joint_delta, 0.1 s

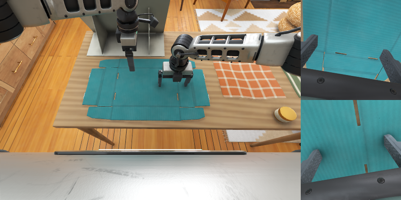R joints 71 26 -101 85 -106 70 -117, 446 -104 15, 0 0 -100, 1 -100 0, 110. L joints 84 17 -99 71 93 -81 -36, 500 71 123, -9 0 -100, -100 0 9, 110. Torso joints 449. Base. Head 0 63. Camera 103 0 522, 45 0 -89, 0 -100 0

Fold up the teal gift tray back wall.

R496497499493498496497500 L500499500498500500498500 B500500500 E501500
